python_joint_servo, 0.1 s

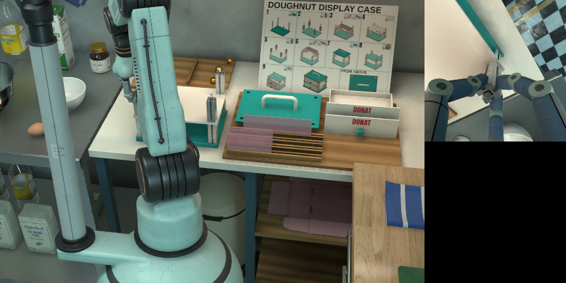R joints -28 15 108 -8 49 -81, 404 202 158, 6 -3 -100, -41 91 -5, 13, tips 0 -18 144, 10 4 144, -12 9 144. Torso joints 280. Base. Camera -945 -283 1088, 77 15 -61, 17 -99 -3
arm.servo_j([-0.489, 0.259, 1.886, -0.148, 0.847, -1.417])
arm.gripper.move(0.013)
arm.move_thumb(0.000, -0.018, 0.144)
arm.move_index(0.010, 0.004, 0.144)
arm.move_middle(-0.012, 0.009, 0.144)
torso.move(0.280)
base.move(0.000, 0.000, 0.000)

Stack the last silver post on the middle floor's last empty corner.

arm.servo_j([-0.489, 0.260, 1.892, -0.150, 0.842, -1.415])
arm.gripper.move(0.000)
arm.move_thumb(-0.001, 0.001, 0.134)
arm.move_index(0.006, 0.005, 0.143)
arm.move_middle(0.001, -0.012, 0.131)
